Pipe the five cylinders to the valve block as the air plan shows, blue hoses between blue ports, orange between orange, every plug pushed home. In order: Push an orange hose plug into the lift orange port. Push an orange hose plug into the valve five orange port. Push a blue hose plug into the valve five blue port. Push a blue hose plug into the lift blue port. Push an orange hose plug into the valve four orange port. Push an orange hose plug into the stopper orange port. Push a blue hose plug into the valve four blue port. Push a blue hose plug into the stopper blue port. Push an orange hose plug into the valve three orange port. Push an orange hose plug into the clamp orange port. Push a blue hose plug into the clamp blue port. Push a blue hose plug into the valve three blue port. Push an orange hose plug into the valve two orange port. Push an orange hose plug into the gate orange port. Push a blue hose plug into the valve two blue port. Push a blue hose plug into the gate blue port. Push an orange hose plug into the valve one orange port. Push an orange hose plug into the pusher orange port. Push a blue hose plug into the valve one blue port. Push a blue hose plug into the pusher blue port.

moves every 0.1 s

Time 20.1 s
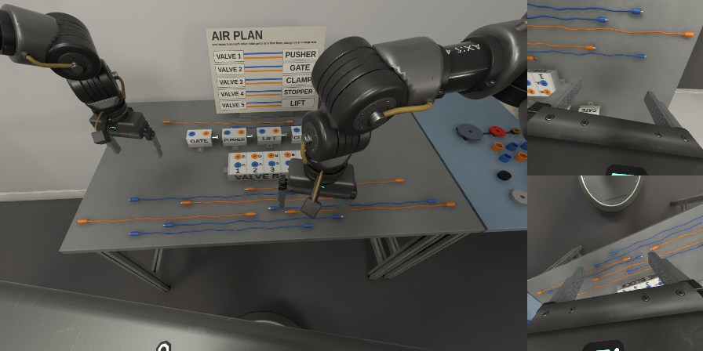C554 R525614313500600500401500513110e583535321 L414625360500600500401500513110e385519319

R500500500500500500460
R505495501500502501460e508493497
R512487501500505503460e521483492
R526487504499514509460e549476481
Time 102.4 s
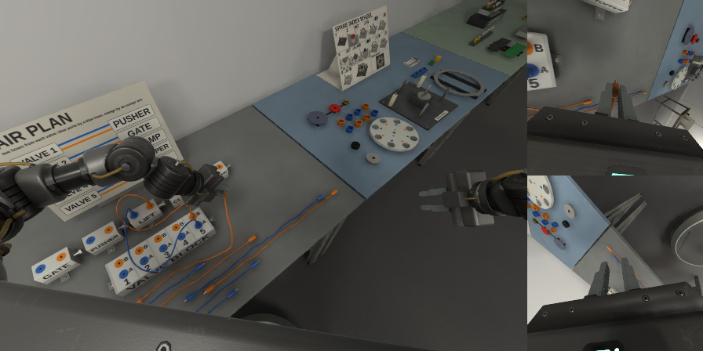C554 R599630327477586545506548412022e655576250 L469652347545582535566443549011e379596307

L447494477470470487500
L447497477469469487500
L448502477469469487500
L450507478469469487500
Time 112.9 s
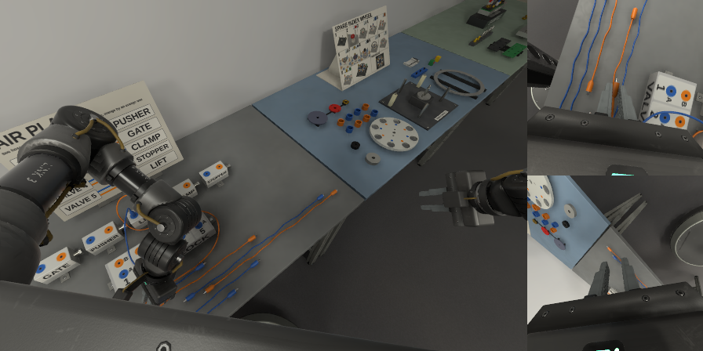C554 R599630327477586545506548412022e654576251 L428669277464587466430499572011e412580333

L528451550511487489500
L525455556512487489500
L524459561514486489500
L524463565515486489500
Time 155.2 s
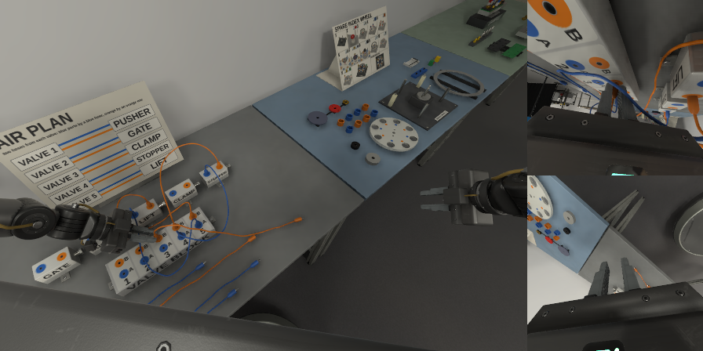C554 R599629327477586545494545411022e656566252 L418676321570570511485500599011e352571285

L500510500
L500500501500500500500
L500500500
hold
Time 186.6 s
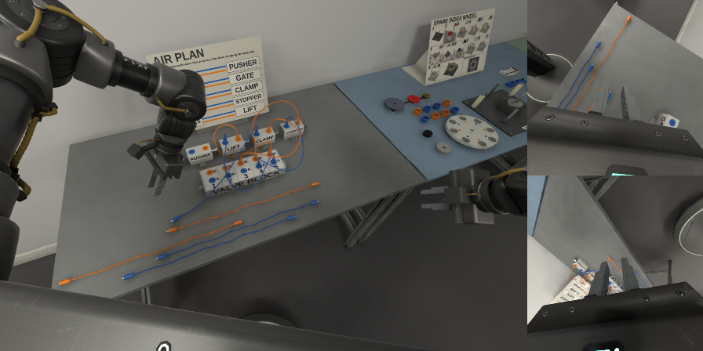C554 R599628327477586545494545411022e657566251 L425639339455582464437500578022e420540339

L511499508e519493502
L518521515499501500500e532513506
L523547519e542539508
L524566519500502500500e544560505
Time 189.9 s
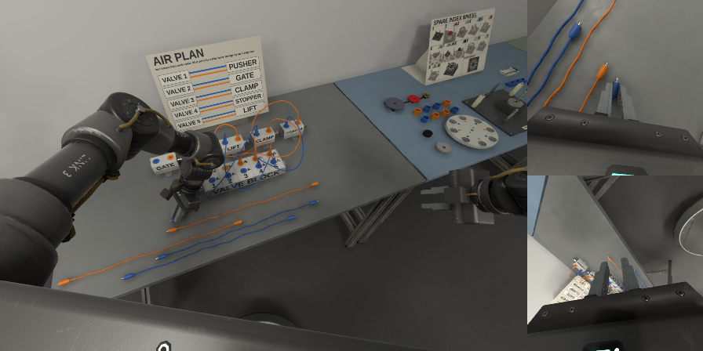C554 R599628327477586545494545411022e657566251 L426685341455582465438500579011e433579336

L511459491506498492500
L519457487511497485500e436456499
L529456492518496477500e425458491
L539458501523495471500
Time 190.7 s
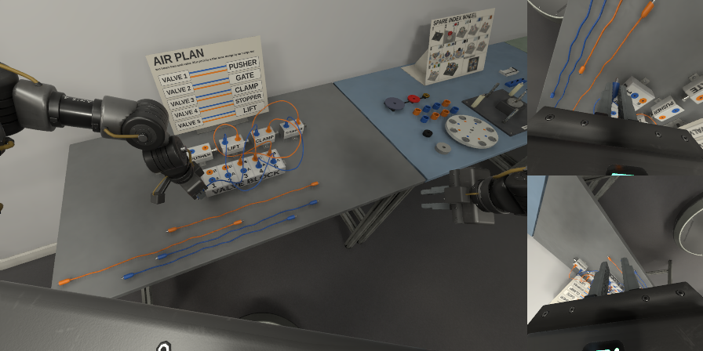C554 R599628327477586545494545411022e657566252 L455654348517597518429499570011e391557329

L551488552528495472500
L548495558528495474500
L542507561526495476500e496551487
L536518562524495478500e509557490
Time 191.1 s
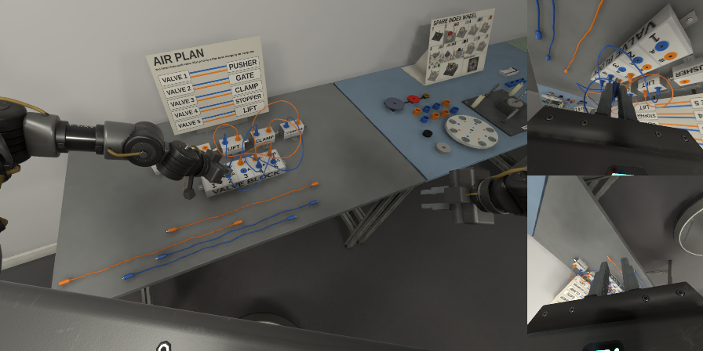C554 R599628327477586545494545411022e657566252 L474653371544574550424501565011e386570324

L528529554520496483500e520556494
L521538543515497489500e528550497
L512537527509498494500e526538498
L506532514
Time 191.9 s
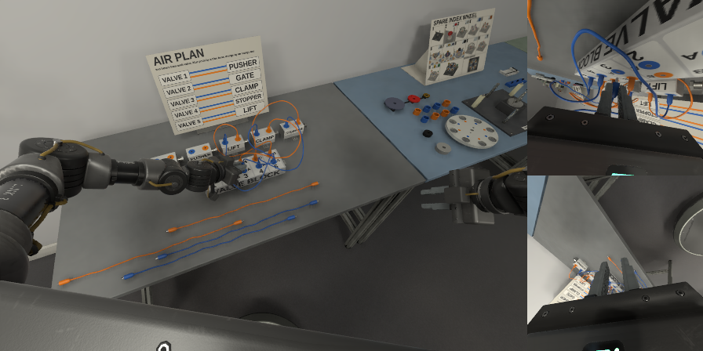C554 R599628327477586545494545411022e657566252 L481670387551557564422500563011e398592322

hold
hold
hold
hold
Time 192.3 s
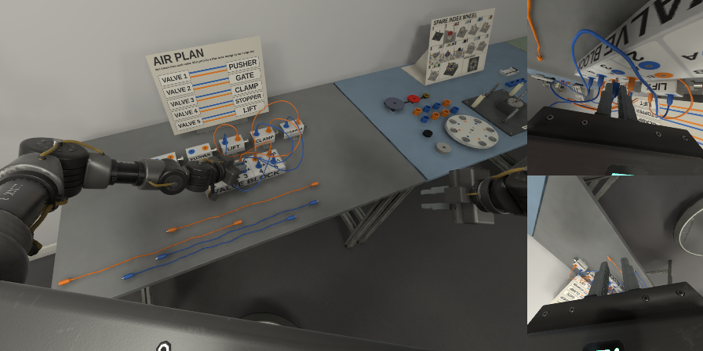C554 R599628327477586545494545411022e657566251 L481670386551558564422500563011e398592322

hold
hold
L500501499
L500503499
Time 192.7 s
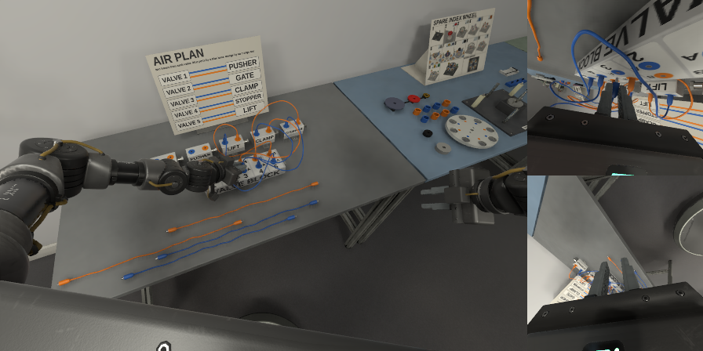C554 R599628327477586545494545411022e657566251 L481670386551558564422500563011e398592322

L500505499
L500506500
L500506500
L501506500
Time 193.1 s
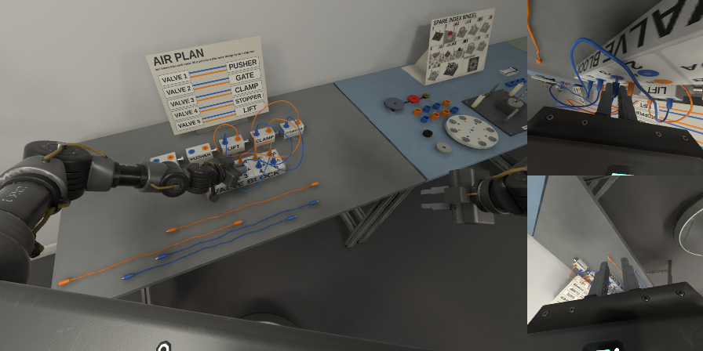C554 R599628327477586545494545411022e657566251 L481673386551557564422500563011e399594322

L500506500
L500507500
L500508500
L500510500
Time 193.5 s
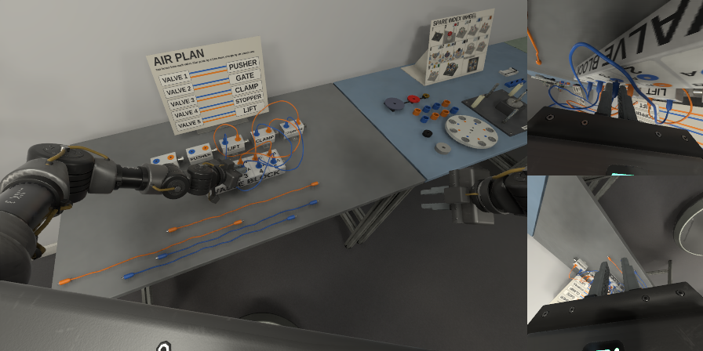C554 R599628327477586545494545411022e657566252 L481674387552557564422500562011e399596322

L500512500499500501500
L500513500
L500512500
L500501501499500501500
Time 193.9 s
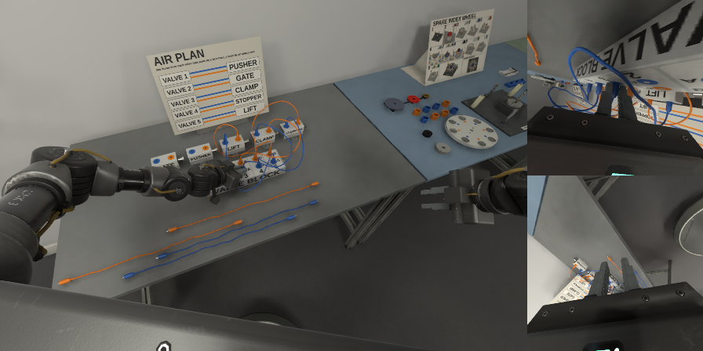C554 R599628327477586545494545411022e657566253 L481675387552556565422500562011e400597322

hold
hold
hold
hold
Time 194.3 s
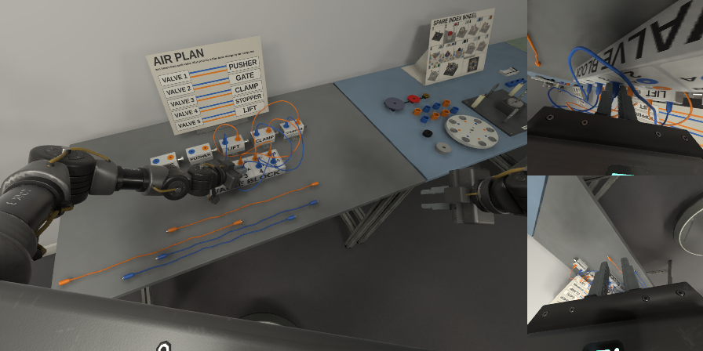C554 R599628327477586545494545411022e657566252 L481675387551557564422500562011e400596321

hold
L500500500499500501500
L500499500
hold
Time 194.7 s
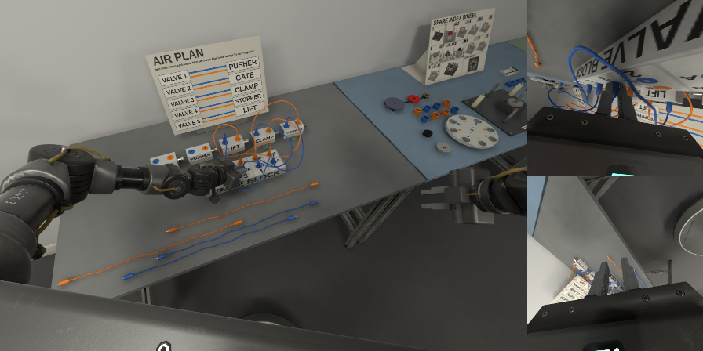C554 R599628327477586545494545411022e657566251 L481675386551558564422500562011e400596321

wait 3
L500499500500500500515
L500499500500500500511
hold
hold
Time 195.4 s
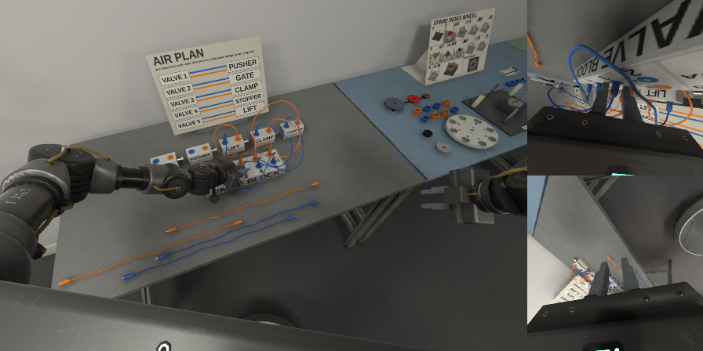C554 R599628327477586545494545411022e657566252 L481675386551558564422500562022e400596321

L497496496
L491490489
L483480478
L476469465e459479487
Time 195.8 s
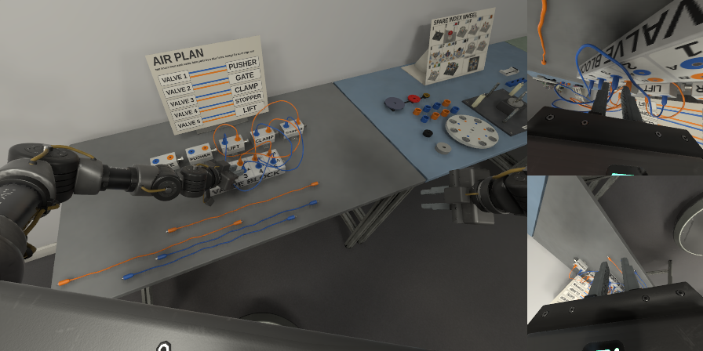C554 R599628327477586545494545411022e656566251 L477669380551558564422499562022e394593319

L474464455503505504500e455474484
L475466448508514512500e457473482
L480475447514522520500e464477482
L485483449518528525500e472481484
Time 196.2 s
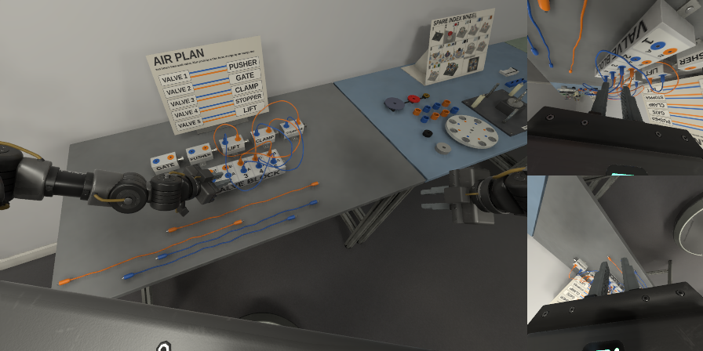C554 R599628327477586545494545411022e657566252 L468657361552560561438477575022e377583313

L489491452520532527500e478486486
L490495457522534528500e482490487
L491499460523535528500
L493501464523536527500
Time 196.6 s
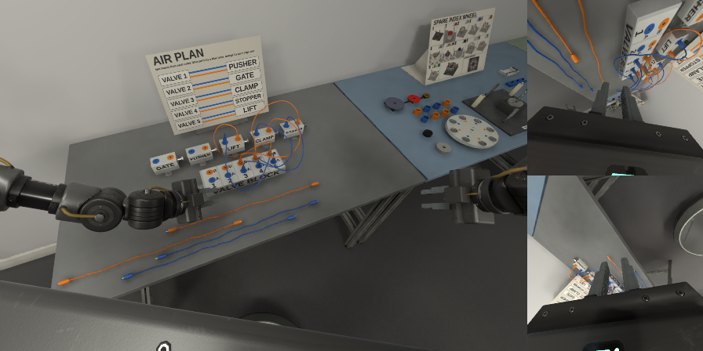C554 R599628327477586545494545411022e657566251 L464655344555563554492439579022e370579307

L494504468523536525500e488500486
L495506472523536524500e489503485
L496508474524536524500e492503488
L497509478525536523500e495500494
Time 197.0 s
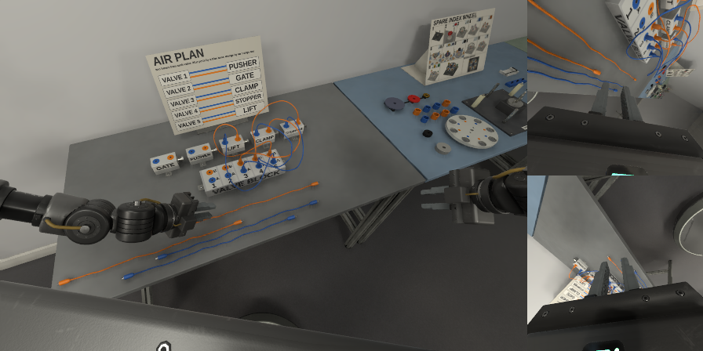C554 R599628327477586545494545411022e657566251 L462658333559566547548425546022e365579302

L498511481525537522500
L498511485525537521500e497503495
L499512488526538520500e497504495
L500513491526538519500
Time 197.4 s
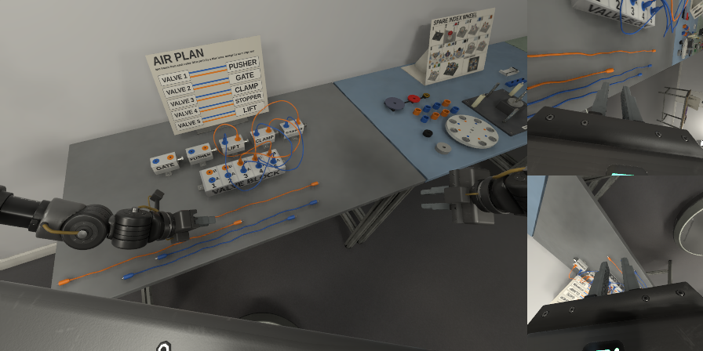C554 R599628327477586545494545411022e657566251 L462662327562568539577438487022e364580300

L501514495526539518500
L503514499526539517500
L505516503527539516500
L507517508527539515500
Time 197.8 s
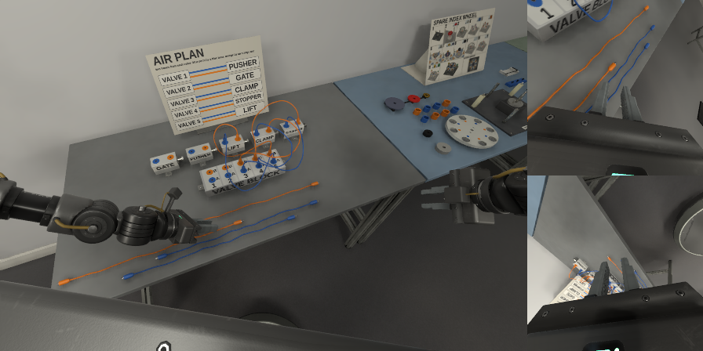C554 R599628327477586545494545411022e657566251 L463668327564570531565470430022e367581303

L509517513526536513500e514507512
L512518516522531510500e518509514
L514518516515521507500e520510515
L515516515508510503500e520510515
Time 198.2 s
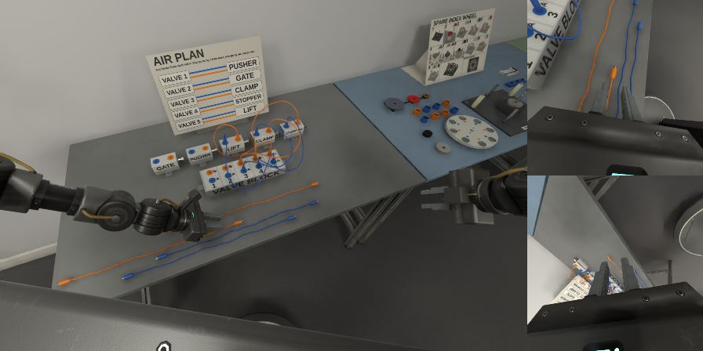C554 R599628327477586545494545411022e657566251 L468676333566571525537499407022e374584309

L512512509
L506506504500500500500
hold
hold
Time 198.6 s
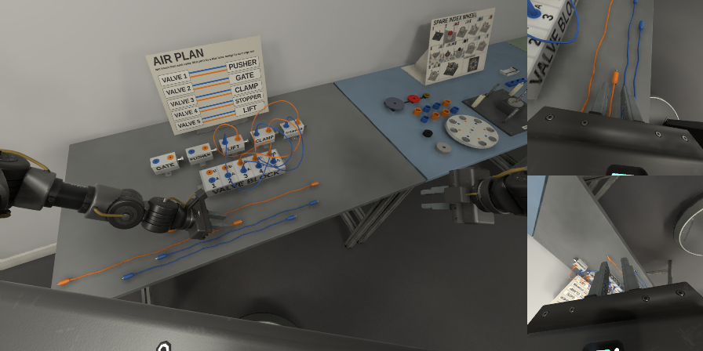C554 R599628327477586545494545411022e657566252 L470678335566571525536500407022e377586311

hold
hold
hold
L508502503
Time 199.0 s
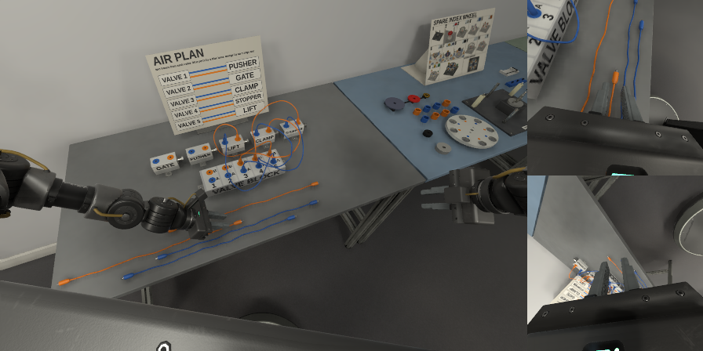C554 R599628327477586545494545411022e656566251 L470678335566571525536500407022e377586311

L516504505
L521508507
L520511507
L514514505
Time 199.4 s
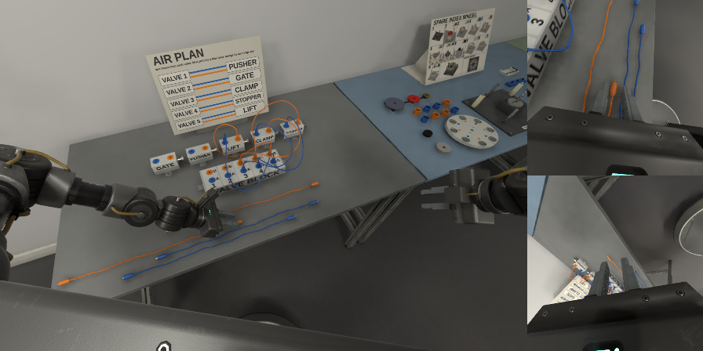C554 R599628327477586545494545411022e656566251 L478681337566571525536500407022e383590314

L507514503
L501512500
L500509500
hold
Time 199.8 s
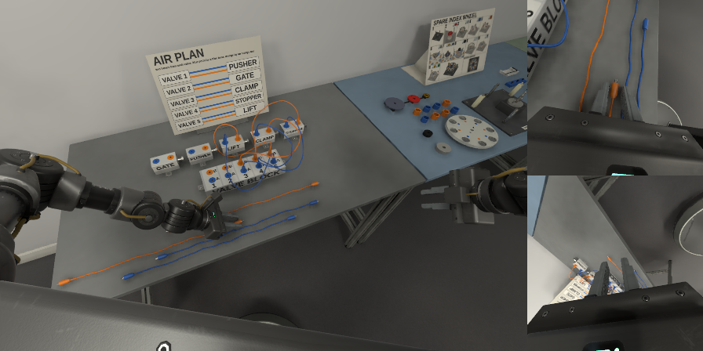C554 R599628327477586545494545411022e657566252 L479685338566570525536500407022e387593315

hold
hold
L500502500500500501478
hold
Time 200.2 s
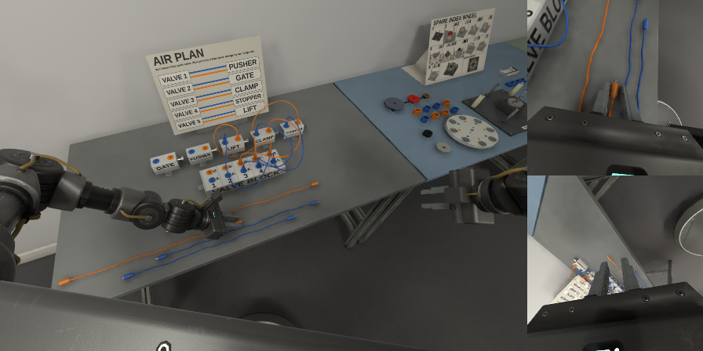C554 R599628327477586545494545411022e657566252 L479685338566571525536500407020e387593315

hold
hold
hold
hold
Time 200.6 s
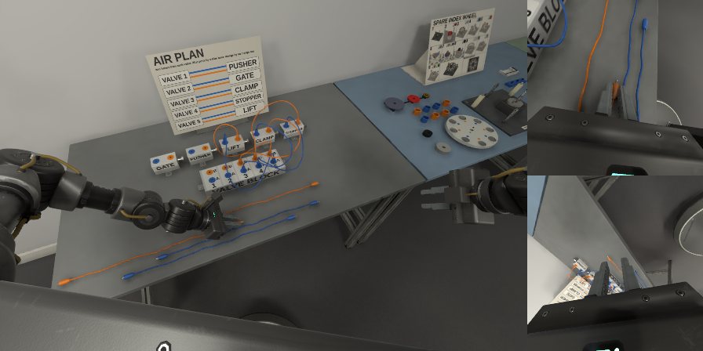C554 R599628327477586545494545411022e657566252 L479685338566571525535500406011e387593315

L499499502
L498486503
L498469505499498500500
L497452511491490496500e484467505
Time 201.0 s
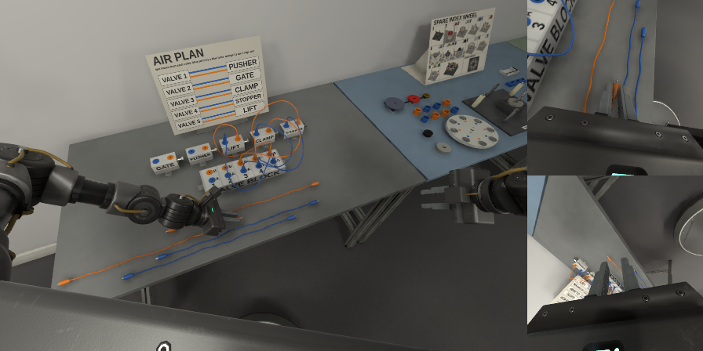C554 R599628327477586545494545411022e657566251 L479678339566571526538498407011e385590315

L495444516482482493500
L493446522474475491500
L492452526469471490500
L492460529467468490500
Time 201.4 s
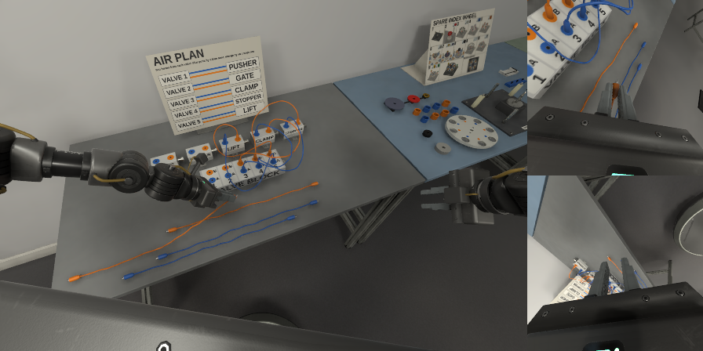C554 R599628327477586545494545411022e657566252 L476658348566571523564462433011e378576317

L492466530467468490500
L491471531466466490500
L490475531466466491500e501484505
L491480530466466491500e503486506
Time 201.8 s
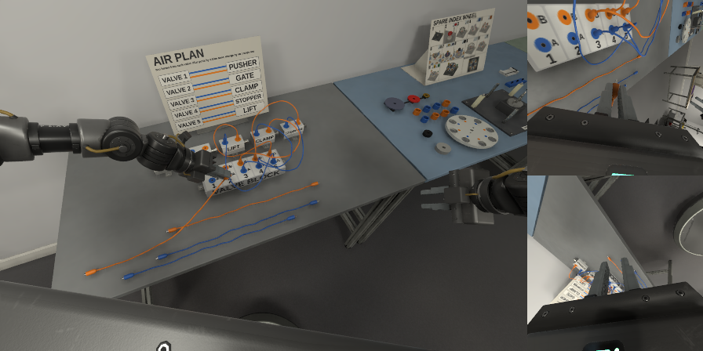C554 R599628327477586545494545411022e657566252 L472646360566573520575435490011e377569318

L491485530466466491500
L491490530466465491500
L491495530467466491500
L491500529466465491500
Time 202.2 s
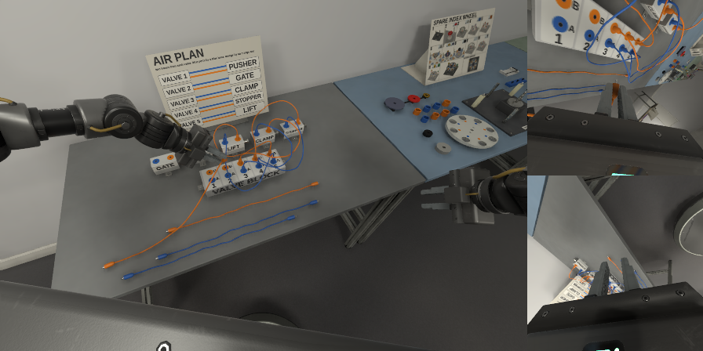C554 R599628327477586545494545411022e657566251 L468643372566573517556436554011e379567320

L491505528466465491500
L492511527466465492500
L492518526466466492500
L494527524467466491500
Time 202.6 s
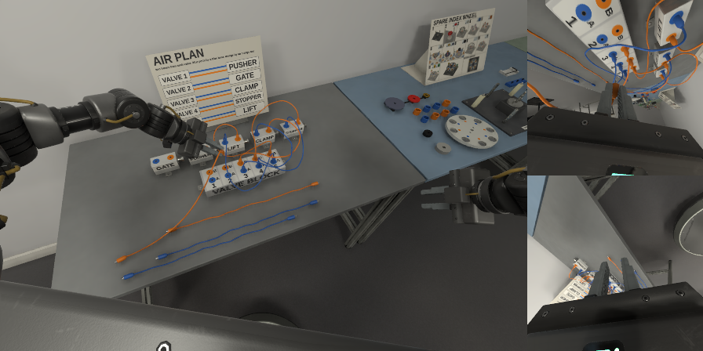C554 R599628327477586545494545411022e657566251 L465648382567572515513469594011e385572323

L494535522469468491500
L494543518476475493500
L495546513484484496500
L498541507492492499500
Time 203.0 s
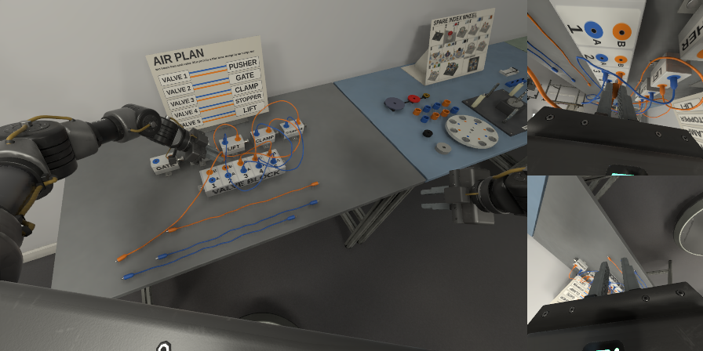C554 R599628327477586545494545411022e657566251 L463665389569571514482499598011e396584325

L499530503
L499516501
L500505500501500500500
hold
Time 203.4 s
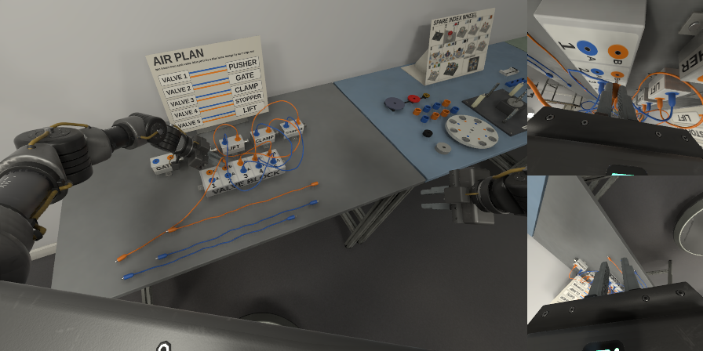C554 R599628327477586545494545411022e656566251 L463671390569571514481500598011e401588326

hold
hold
hold
L500500500
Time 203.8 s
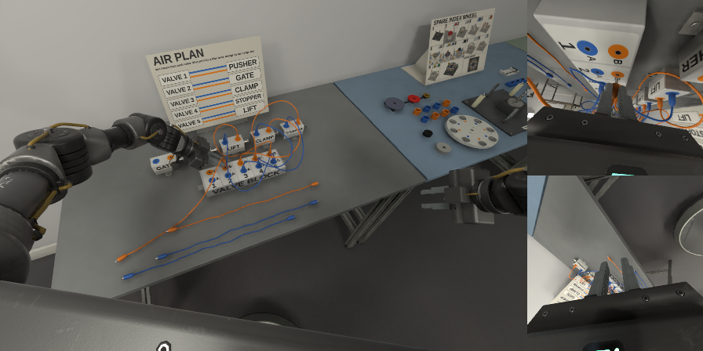C554 R599628327477586545494545411022e657566251 L463671389569571514481500598011e401588325

L499501500
L499504500
L500506500
L500506500
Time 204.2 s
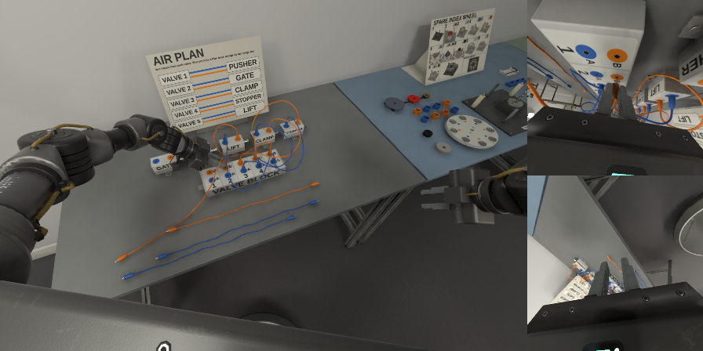C554 R599628327477586545494545411022e657566251 L463672390569571514481500598011e402589326

L500506500
L500506500
L500506500
L500507500
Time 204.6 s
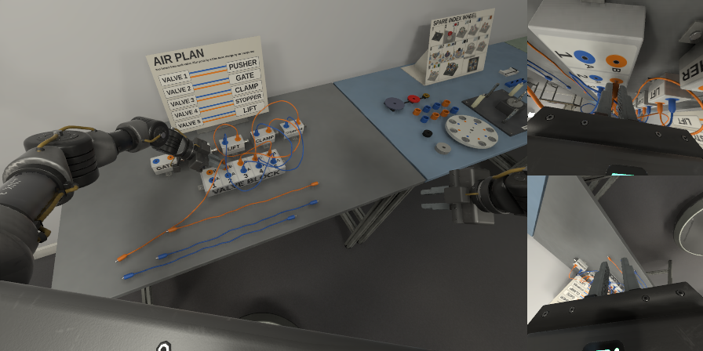C554 R599628327477586545494545411022e657566252 L463674390570570514481500598011e403590326

L500509500
L500510500
L500511500
L500512500
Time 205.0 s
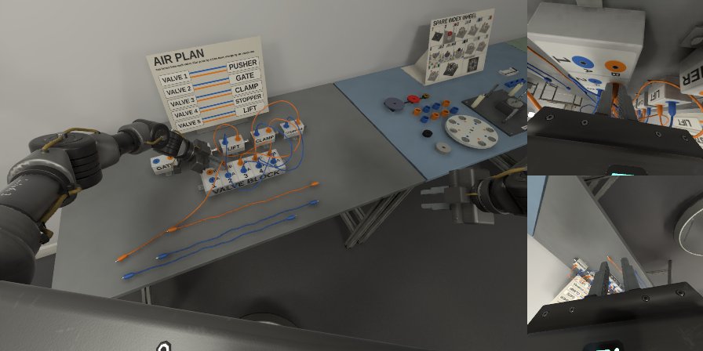C554 R599628327477586545494545411022e657566252 L463675390570570514481499598011e404592326

L500512500
L499514500
L500501501499500501500
hold
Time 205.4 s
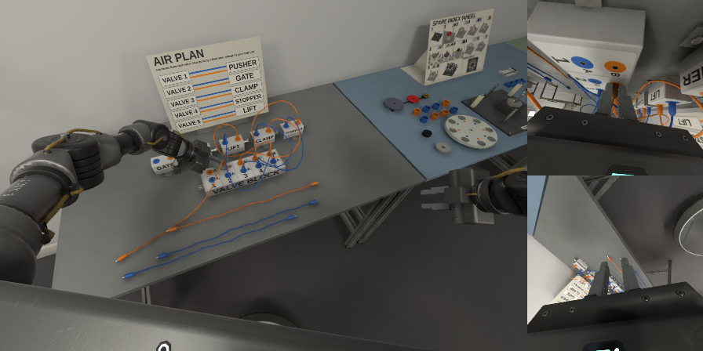C554 R599628327477586545494545411022e656566253 L463676391571569515481499598011e405592327

hold
hold
hold
hold
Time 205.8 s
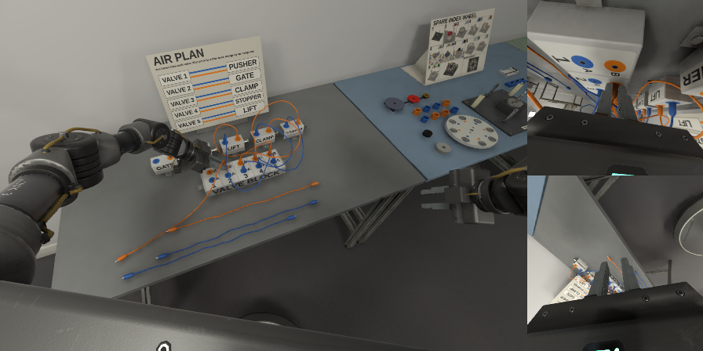C554 R599628327477586545494545411022e657566252 L463675390570570514481500598011e405591326

L499500500500499501500
L499499500
hold
hold
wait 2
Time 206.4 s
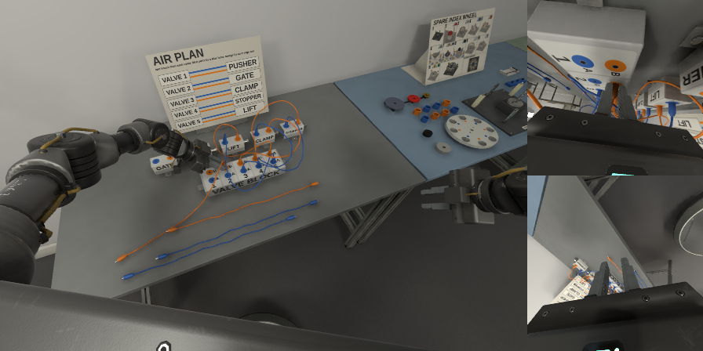C554 R599628327477586545494545411022e657566251 L463675390569571514480500598011e404591325

L500499500500500500514
L500499500500500500511
hold
hold
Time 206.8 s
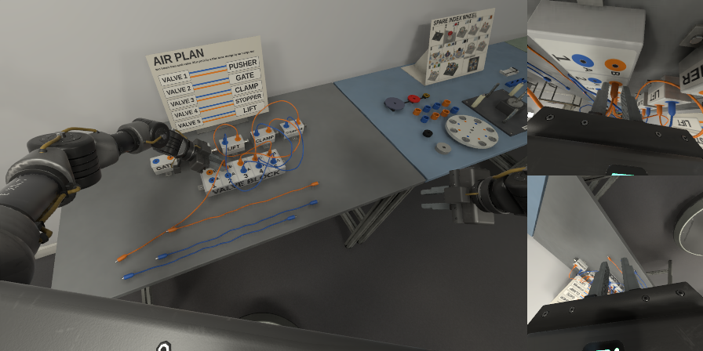C554 R599628327477586545494545411022e657566251 L463675390569571514480500598022e404591326

L496496499
L489490498
L479478496
L470465492
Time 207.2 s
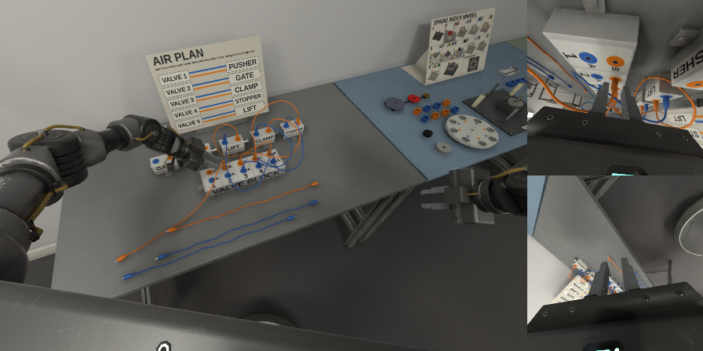C554 R599628327477586545494545411022e656566251 L458669388569571514480500598022e398589324

L463455486499499503500
L460453478498497509500
L460456470496494516500
L461462461493492523500
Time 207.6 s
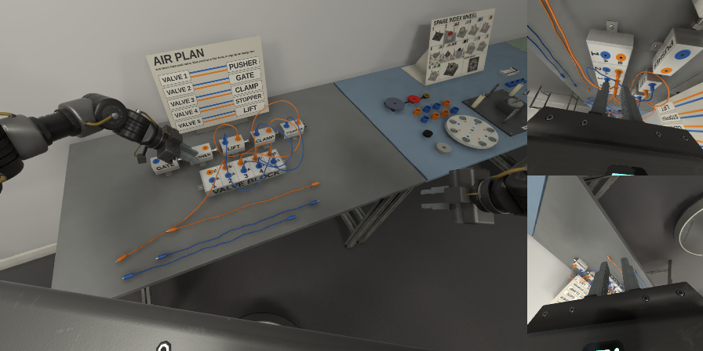C554 R599628327477586545494545411022e657566251 L442652379557581516474500597022e379576317

L462470454491490528500e474461488
L462479448489489531500e486466495
L462488444487489532500e497470503
L462496443486489531500e508472512
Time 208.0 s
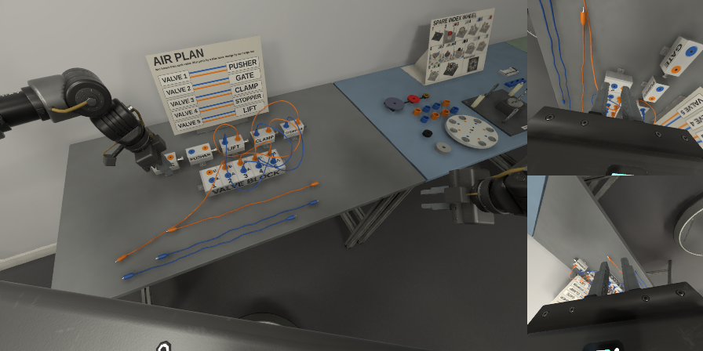C554 R599628327477586545494545411022e657566252 L429644361523597510461500592022e371562314

L463505443485488531500e518473519
L464513442484488531500e528475526
L465523443483489529500e537480531
L466532446482489527500e543492531
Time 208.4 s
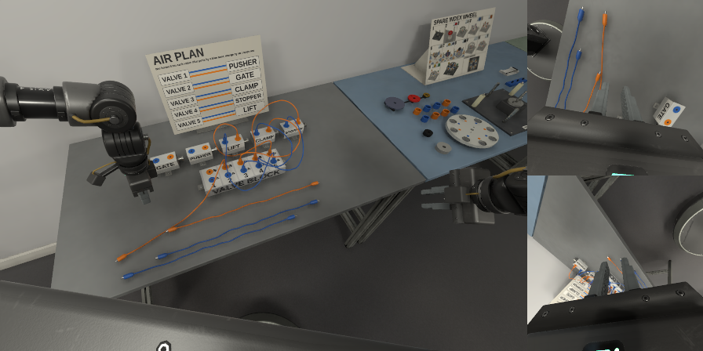C554 R599628327477586545494545411022e656566252 L413651336480597487446500584022e379553322

L469539451483489524500e544512528
L471547454484491522500
L475547462488493517500
L479545470492495511500
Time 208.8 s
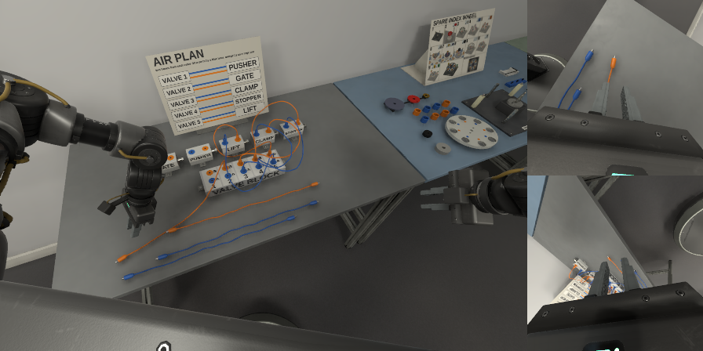C554 R599629327477586545494545411022e656566251 L403669319458584466436500577022e394563329

L482537478496497506500
L487526485
L492515491
hold
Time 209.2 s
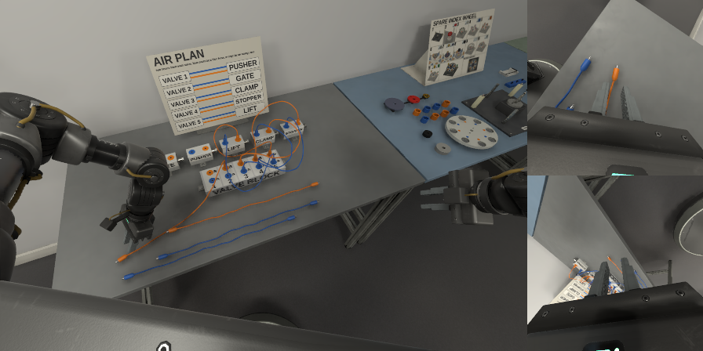C554 R599629327477586545494545411022e657566251 L398679314456582463435500576022e395573328

hold
hold
hold
L494502494
L487504489500501500500
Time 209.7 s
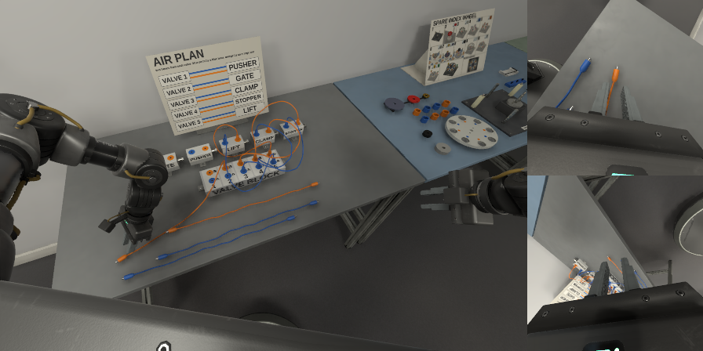C554 R599629327477586545494545411022e656566251 L397679313456582463435500576022e394574328

L483508485
L485511487500502499500
L489514490
L495515495e503509500
